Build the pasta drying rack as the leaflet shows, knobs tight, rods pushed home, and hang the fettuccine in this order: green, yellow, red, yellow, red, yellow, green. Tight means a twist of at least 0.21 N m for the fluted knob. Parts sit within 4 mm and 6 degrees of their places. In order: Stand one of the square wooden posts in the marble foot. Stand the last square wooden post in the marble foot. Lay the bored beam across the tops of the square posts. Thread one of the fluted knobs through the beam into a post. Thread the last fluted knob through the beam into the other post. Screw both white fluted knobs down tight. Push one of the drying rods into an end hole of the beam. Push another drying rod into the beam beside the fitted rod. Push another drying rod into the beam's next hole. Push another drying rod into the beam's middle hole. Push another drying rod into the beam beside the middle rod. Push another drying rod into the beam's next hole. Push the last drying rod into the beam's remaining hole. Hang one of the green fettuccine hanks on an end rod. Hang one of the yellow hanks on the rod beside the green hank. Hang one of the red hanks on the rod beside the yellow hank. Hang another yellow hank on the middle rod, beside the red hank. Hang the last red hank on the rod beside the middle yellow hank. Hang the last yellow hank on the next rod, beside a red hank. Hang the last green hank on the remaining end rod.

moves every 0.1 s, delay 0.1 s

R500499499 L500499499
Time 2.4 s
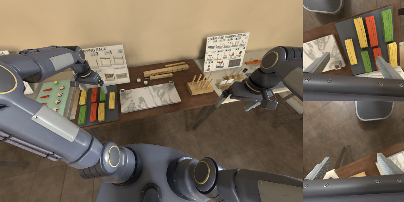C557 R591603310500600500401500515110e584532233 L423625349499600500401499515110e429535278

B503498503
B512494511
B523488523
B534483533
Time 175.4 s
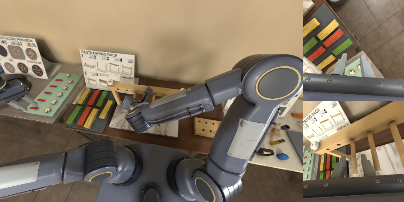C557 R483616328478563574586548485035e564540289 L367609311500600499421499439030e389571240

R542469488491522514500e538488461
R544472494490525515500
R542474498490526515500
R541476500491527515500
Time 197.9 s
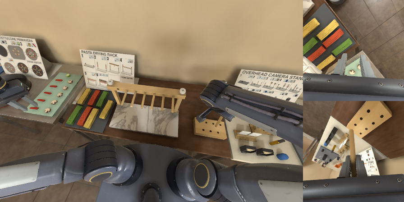C557 R588616308559580510447529579011e588532242 L367609311500600499421499439030e388571240

R452492505489469502500
R453491505490469501500
R453492505491468500500
R454492505492468499500
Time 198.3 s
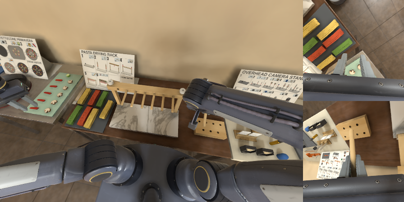C557 R566612310549584522417538541011e588532246 L367609311500600499421499439030e388571240

R455492505492469498500e500502524
R455492504493469498500e499502527
R457492504494469497500
R458492505495468495500
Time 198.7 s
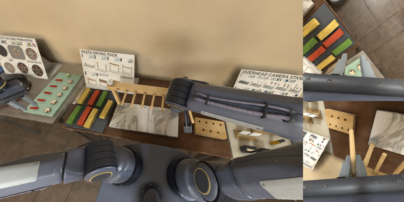C557 R545608312538586533410543494011e587533256 L367609311500600499421499439030e389571240

R457492505496468494500
R456492504497468494500
R457492504498469494500
R456491504499469493500
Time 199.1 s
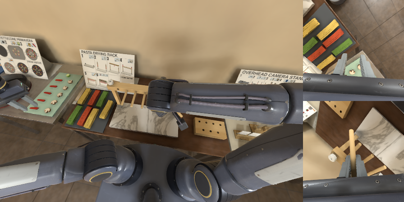C557 R526605314528586543428548450011e583534269 L367609311500600499421499439030e389571240

R455491504500469492500
R455491504501468491500e477508529
R456490504502469490500
R456490504503470489500
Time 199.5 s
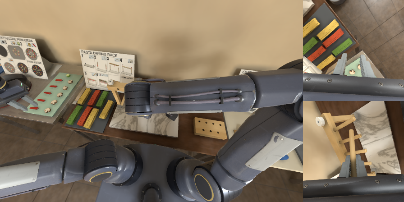C557 R506601315515584553465555424011e574537281 L367609311500600499421499439030e389571240

R453490503504470489500
R452491503504470489500
R451491503505471488500e465510516
R449492503507471487500e462512515
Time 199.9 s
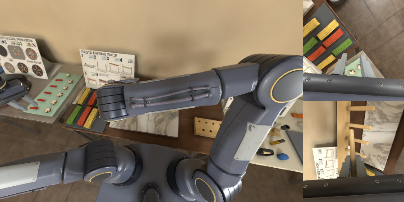C557 R485597317503579561511560421011e561540289 L367609311500600499421499439030e389570240

R447497503508471487500e460512511
R446504503508472486500e459513509
R455515503508476488500e465514508
R466525502508479489500
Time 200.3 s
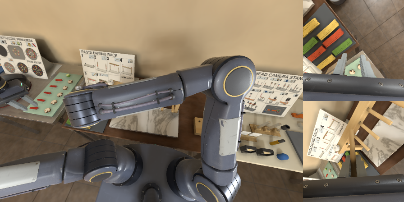C557 R462596319492573568555560442011e543545294 L367609311500600499421499439030e389570240

R481538502508480489500
R493545504508482490500
R500547510507483490500e495515515
R503542516506486491500e498516517
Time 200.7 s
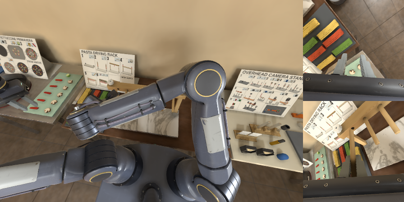C557 R452611320483567572578554469011e535550298 L367609311500600499421499439030e389570240

R504527519504491494500
R503512516503494497500
R502503509
hold
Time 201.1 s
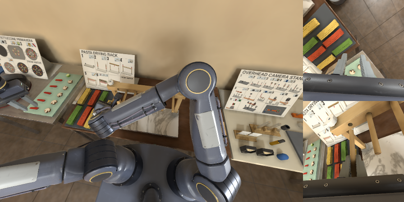C557 R452624328477563574587548485011e535555303 L367609311500600499421499439030e389570239

hold
hold
R502498503
R503498508
R503499509
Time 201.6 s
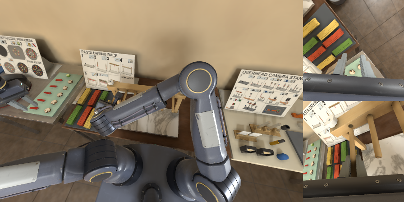C557 R453624329477563574587548486011e536555303 L367609311500600499421499439030e389570240

R502499508
R502499507
R502499506
R502499503
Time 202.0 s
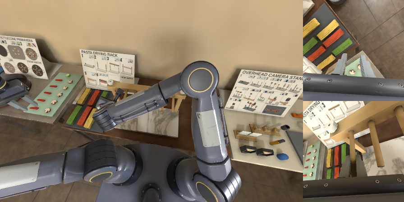C557 R453624333477563574587548486011e537556304 L367609311500600499421499439030e389570240

hold
hold
R502500506
R503500512
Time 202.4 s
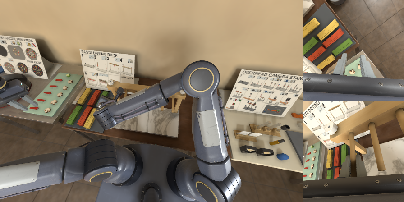C557 R453624334477563574587548486011e538556304 L367609311500600499421499439030e389570239

R503499512
R502499510e503505505
R502499506
R502500504501500500519
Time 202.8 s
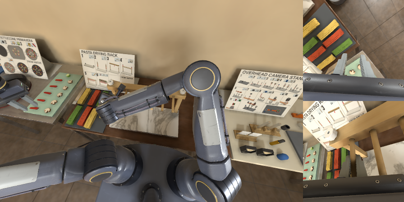C557 R454624339477563574587548486011e539557306 L367609311500600499421499439030e389570239

R502499502
hold
R501499501500500500500
hold
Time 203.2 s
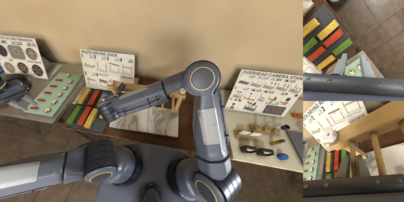C557 R454624341477563574587548486026e540557307 L367609311500600499421499439030e389570240

hold
hold
hold
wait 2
L501498500501500501500
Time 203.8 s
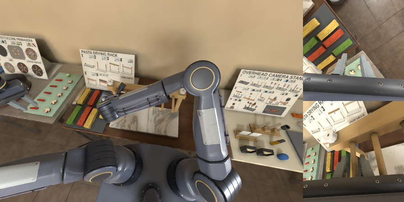C557 R454624341477563574587548486030e540557307 L367609311500600499421499439030e389570239

L499497503502499503500
L497495506504498505500
L496493510506497508500
L494490514509496510500e501500497
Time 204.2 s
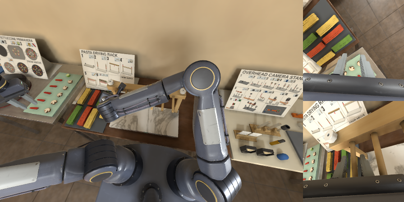C557 R454624341477563574587548486030e540557307 L366608313494600503422497437030e389570239

L493486518511495512500e500501496
L492482521514495514500e501500495
L493477524516496516500e503498494
L494470527520496517500
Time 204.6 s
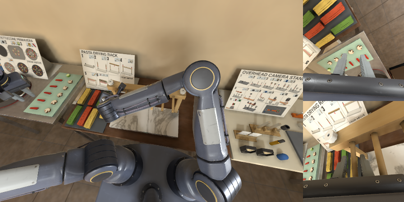C557 R454624341477563574587548486030e540557307 L362602322474595519428494431030e390570238

L497462530523497518500
L502454532526499518500
L511446534529501519500
L520439533531504519500e506496491
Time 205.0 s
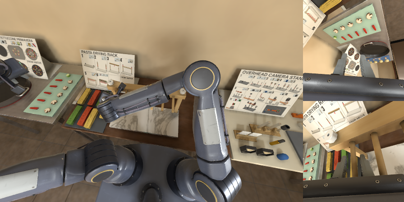C557 R454624341477563574587548486030e540557307 L362585336450573548431501428030e392568235

L528435531532507517500e507495490
L528443525530509513500e507497489
L518461518527508506500e507498488
L506477513523507500500e507498487
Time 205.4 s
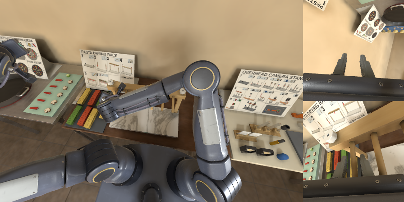C557 R454624341477563574587548486030e540557307 L372560349445532577423515438030e395566231

L501487510521508497500e508498486
L502492507519509495500e509499486
L506496504517512494500e510498486
L510500502514514493500e510497486
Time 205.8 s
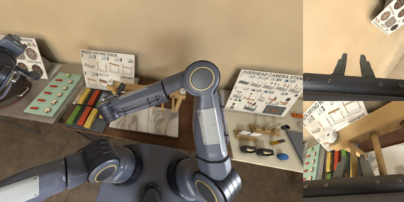C557 R454624341477563574587548486030e540557307 L373555354456509589418536456030e399564225

L514504499512516492500e510497487
L518508496510518490500e512496487
L522512492507519489500e513495488
L525512490503519492500e514492491
